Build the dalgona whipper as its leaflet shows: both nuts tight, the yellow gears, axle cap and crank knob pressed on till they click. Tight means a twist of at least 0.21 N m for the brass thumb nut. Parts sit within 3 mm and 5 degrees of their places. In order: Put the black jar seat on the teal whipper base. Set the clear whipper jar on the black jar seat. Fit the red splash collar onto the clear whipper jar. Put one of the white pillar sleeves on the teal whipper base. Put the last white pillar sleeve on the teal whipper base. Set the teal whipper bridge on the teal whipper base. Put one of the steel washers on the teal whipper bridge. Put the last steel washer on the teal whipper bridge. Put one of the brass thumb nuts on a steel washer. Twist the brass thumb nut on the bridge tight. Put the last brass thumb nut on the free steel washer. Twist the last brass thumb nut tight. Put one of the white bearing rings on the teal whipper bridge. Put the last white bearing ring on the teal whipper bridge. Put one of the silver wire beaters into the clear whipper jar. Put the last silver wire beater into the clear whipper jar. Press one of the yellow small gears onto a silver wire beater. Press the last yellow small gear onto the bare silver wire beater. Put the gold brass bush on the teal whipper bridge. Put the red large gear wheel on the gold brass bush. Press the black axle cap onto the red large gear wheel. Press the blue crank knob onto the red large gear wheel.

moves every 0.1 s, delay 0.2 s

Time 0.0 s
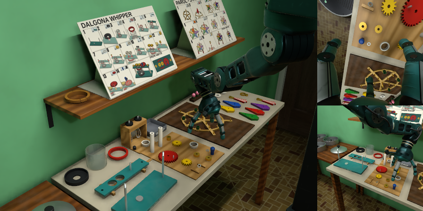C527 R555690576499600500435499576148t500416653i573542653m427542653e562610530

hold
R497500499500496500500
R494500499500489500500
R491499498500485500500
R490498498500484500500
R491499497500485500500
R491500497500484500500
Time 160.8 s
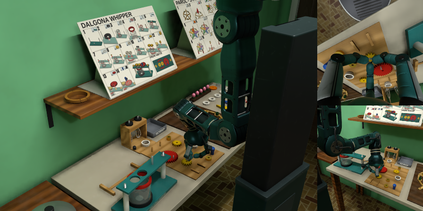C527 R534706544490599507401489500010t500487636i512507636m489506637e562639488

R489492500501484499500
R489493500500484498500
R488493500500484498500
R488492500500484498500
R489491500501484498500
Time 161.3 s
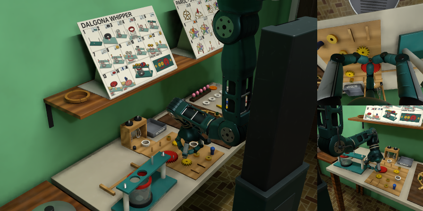C527 R528702543491600504405493470010t500487636i512507636m489506637e563639490

R488492500501484498500
R488492499500484498500
R488492499500484499500
R488492500500485499500
R488492500500485498500
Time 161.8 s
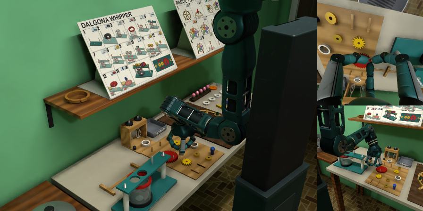C527 R521697543494600503418497443010t500487636i512507636m489506637e562639491

R487492499501484498500
R485490494500484499500
R482488490500484499500
R480488488499484499500
R480488487499484499500
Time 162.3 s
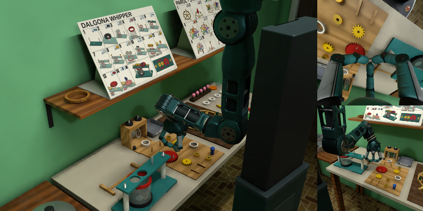C527 R514692541497600502438499421010t500487636i512507636m489506637e562639493

R480487488499484499500
R480486488499484499500
R480487488499484499500
R480488488499484499500
R480488489499484499500
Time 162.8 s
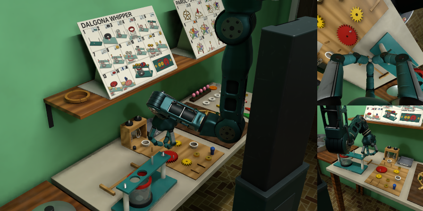C527 R503685535499600500465500406010t500487636i512507636m489506637e558640496

R480488487499484499500
R480492480500485500500
R481497473500487500500
R482499469500488500500
R482499468499488500500
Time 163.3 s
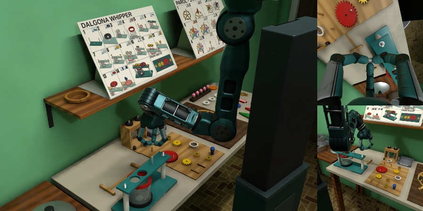C527 R492680526501600500494500400010t500487636i512507636m489506637e553640497

R482498469499488501500
R481497471499488501500
R481498471499487500500
R481500471499487500500
R481499470500488500500
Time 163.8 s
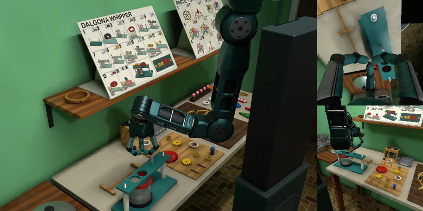C527 R482679509501600500516500401010t500487636i512507636m489506636e548639496

R482498470500488500500i497497498
R486500470499489500500
R491503472499491500500
R494504473499493501500
R495504473499493501500
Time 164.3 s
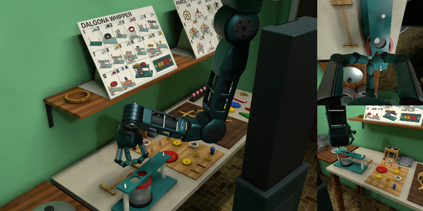C527 R474679493502600500538500407010t500487636i512507636m489506636e541638492

R496504473500492500500
R497505474500493500500
R498508482499496500500
R499510491
R500507498
